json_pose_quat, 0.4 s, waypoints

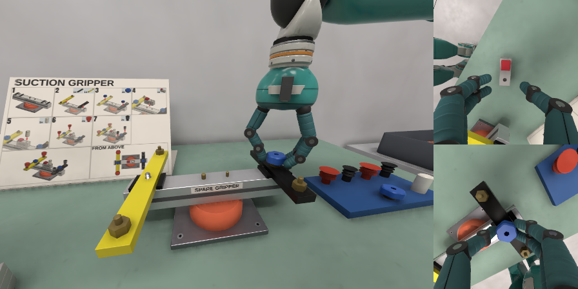R 375 -240 114, 0 -1 -100, -72 -69 0, 28, tips 0 -23 145, 12 22 147, -12 22 147. L 381 179 102, 0 0 -100, 95 32 0, 48, tips 0 33 146, 12 -32 147, -12 -32 147. Base. Head -24 20. Camera 193 -38 228, 86 -38 -34, -41 -91 0
{"right": {"position": [0.375, -0.240, 0.114], "rotation": [0.003, 0.919, -0.394, 0.001], "gripper": 0.028, "thumb": [0.000, -0.023, 0.145], "index": [0.012, 0.022, 0.147], "middle": [-0.012, 0.022, 0.147]}, "left": {"position": [0.381, 0.179, 0.102], "rotation": [0.000, 0.585, 0.811, 0.003], "gripper": 0.048, "thumb": [0.000, 0.033, 0.146], "index": [0.012, -0.032, 0.147], "middle": [-0.012, -0.032, 0.147]}, "base": [0.000, 0.000, 0.000], "head": [-0.421, 0.350]}

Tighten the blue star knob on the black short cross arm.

{"right": {"position": [0.376, -0.241, 0.114], "rotation": [0.003, 0.770, -0.638, 0.000], "gripper": 0.013, "thumb": [0.000, -0.015, 0.143], "index": [0.012, 0.016, 0.145], "middle": [-0.012, 0.015, 0.145]}}
